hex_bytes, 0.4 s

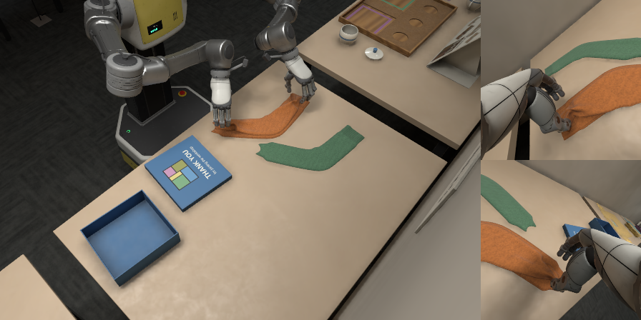R -38 1080 948, 0 100 0, 0 0 -100, 52, tips 13 17 134, 25 85 135, 7 85 136, -12 85 131. L 226 1080 1061, 0 100 -1, -74 0 67, 51, tips 13 -17 134, 25 -85 136, 6 -85 135, -11 -85 131. Base. Camera 1144, 1 82 57, 100 -1 0

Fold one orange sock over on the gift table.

7DA8017FA8007F24847FC8008008008008008008008008008008008007837E97CD7F77FBB62805800800800800800800800800800800800800800800800
